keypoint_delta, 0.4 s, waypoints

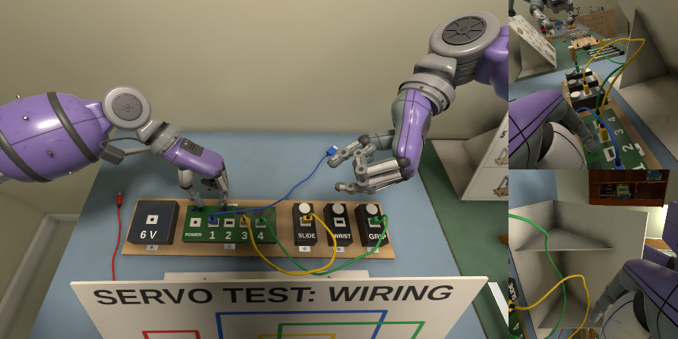R 133 308 179, -82 57 -7, 9 0 -100, 14, tips 15 27 124, 15 67 125, 6 43 74, -10 40 66. L -90 438 188, 8 91 -40, -100 8 -1, 15, tips 15 -26 124, 15 -68 125, 6 -45 73, -10 -40 66. Base. Head 0 59. Camera 1341, 0 86 52, 100 0 0

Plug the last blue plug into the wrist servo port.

R442524516525502580494500574t500499500i500500500m500500500r500500500 L500495502504500500495500500t500501500i500500500m500501501r500500500 B500500500
